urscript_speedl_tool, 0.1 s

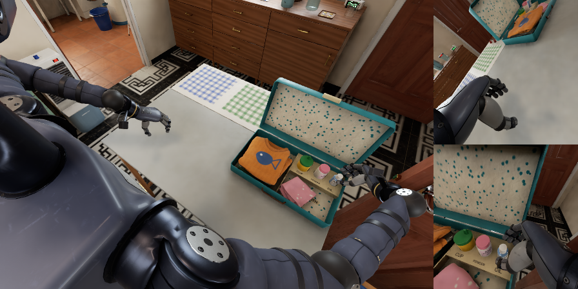R 469 668 323, -43 84 32, 60 0 80, 43, tips 15 18 124, 21 76 126, 4 76 125, -12 77 122, -26 80 109. L -259 652 531, 0 100 0, -95 0 -33, 62, tips 15 -9 125, 21 -85 125, 4 -86 126, -12 -85 122, -27 -88 109. Base. Camera 765, -1 82 58, 100 1 0

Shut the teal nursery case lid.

speedl(in_tool([0.047, -0.004, -0.075, 0.00, 0.00, 0.00]), a=5) # right
rq_move(141) # right
set_thumb([0.000, 0.000, 0.000]) # right
set_index([0.000, 0.000, 0.000]) # right
set_middle([0.000, 0.000, 0.000]) # right
set_ring([0.000, 0.000, 0.000]) # right
set_little([0.000, 0.000, 0.000]) # right
speedl(in_tool([0.000, 0.000, 0.000, 0.00, 0.00, 0.00]), a=5) # left
rq_move(91) # left
set_thumb([0.000, 0.000, 0.000]) # left
set_index([0.000, 0.000, 0.000]) # left
set_middle([0.000, 0.000, 0.000]) # left
set_ring([0.000, 0.000, 0.000]) # left
set_little([0.000, 0.000, 0.000]) # left
set_base([0.000, 0.000, 0.00])
